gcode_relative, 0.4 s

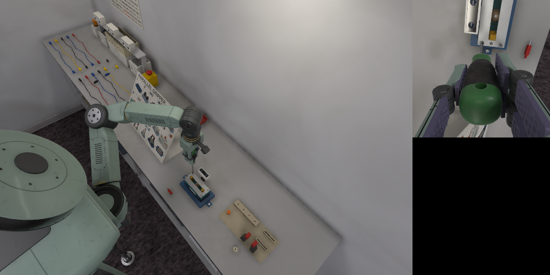R 600 -34 231, 1 1 -100, -100 -1 -1, 30. Base. Camera 232 -424 1094, 45 39 -81, 68 -73 3

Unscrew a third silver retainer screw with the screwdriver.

G91 G1 X0.0 Y0.0 Z0.0 A-0.2 B0.2 C44.4 S0.4
